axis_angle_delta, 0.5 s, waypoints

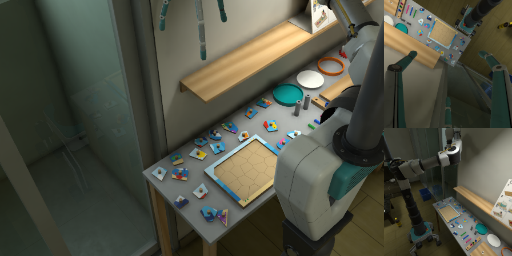R 517 -85 598, 0 -1 -100, 0 100 -1, 175, tips 0 -96 200, 83 48 200, -83 48 200. Base. Camera -224 514 1262, 54 -41 -73, -64 -77 -4

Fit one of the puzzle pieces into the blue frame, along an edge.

position: 0.0 -1.3 0.0; rotation: 0.97 -0.23 0.01 0.5
base: 0.0 -0.2 0.0
